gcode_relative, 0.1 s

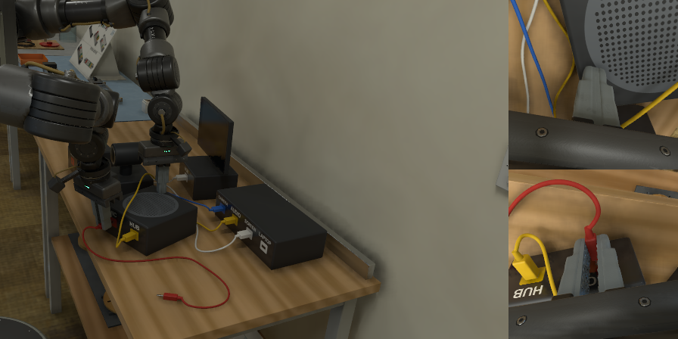R 423 -72 48, 10 14 -99, -81 58 0, 10. L 525 64 87, 0 0 -100, -85 -53 -1, 0. Base. Camera 740 -1081 635, 1 93 -38, 99 4 12

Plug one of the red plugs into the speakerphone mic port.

T1 G91 G1 X0.9 Y1.5 Z-0.1 A0.0 B0.0 C0.0 S0.0
T2 G91 G1 X0.0 Y0.0 Z0.0 A0.0 B0.0 C0.0 S0.3
